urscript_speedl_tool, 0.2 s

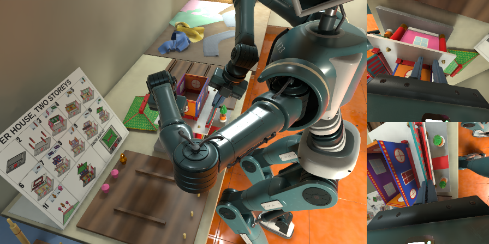R 110 588 776, -30 94 18, 91 34 -26, 3. L -36 617 739, 13 91 40, -95 0 30, 25. Base. Camera 749, 0 65 76, 100 0 0

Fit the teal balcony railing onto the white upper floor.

speedl(in_tool([-0.004, -0.014, 0.007, -0.42, 0.01, 0.02]), a=5) # right
rq_move(254) # right
speedl(in_tool([0.000, 0.000, 0.000, 0.00, 0.00, 0.00]), a=5) # left
rq_move(197) # left
set_base([0.000, 0.000, 0.00])
